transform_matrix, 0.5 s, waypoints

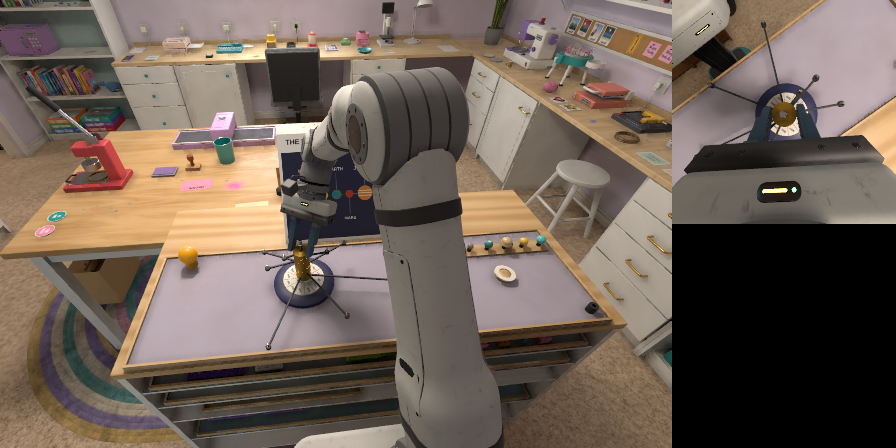R 505 163 134, -42 26 -87, 53 85 0, 35. Base. Camera 7 140 658, 73 -8 -67, -11 -99 0
matrix: -0.736 0.529 -0.422 0.505 0.460 0.849 0.261 0.163 0.496 -0.002 -0.868 0.134; gripper: 0.035
base: 0.000 0.000 0.000

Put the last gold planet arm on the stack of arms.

matrix: -0.736 0.530 -0.422 0.504 0.460 0.848 0.262 0.164 0.497 -0.001 -0.868 0.134; gripper: 0.046
